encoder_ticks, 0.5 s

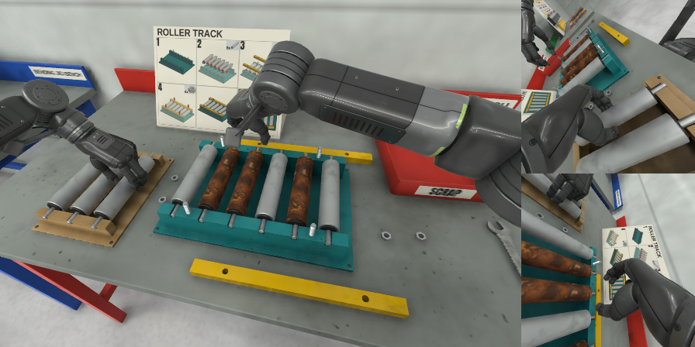R joints 105 5 -85 79 64 -60 14, 592 136 134, 36 -10 -93, 48 87 9, 48, tips 15 15 124, 23 78 126, 6 78 126, -10 40 66, -21 39 60. L joints 98 69 -90 71 127 -88 -90, 484 428 33, 0 0 -100, 2 100 0, 33, tips 15 -22 124, 24 -70 125, 6 -70 125, -10 -40 59, -21 -40 54. Torso joints 181. Base. Camera 163 21 456, 69 16 -71, 20 -98 -3
3241,2101,1086,2946,2774,1362,2203,48,15,15,124,23,78,126,6,78,126,-10,40,66,-21,39,60,3160,2828,1026,2851,3491,1047,1021,33,15,-22,124,24,-70,125,6,-70,125,-10,-40,59,-21,-40,54,181,0,0,2048

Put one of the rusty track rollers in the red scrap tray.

3246,2084,1085,2971,2841,1407,2004,49,15,16,124,23,78,126,6,79,126,-10,40,66,-21,39,60,3159,2827,1025,2850,3491,1048,1020,19,18,-52,114,22,-54,120,5,-56,120,-10,-42,56,-21,-42,50,181,0,0,2048
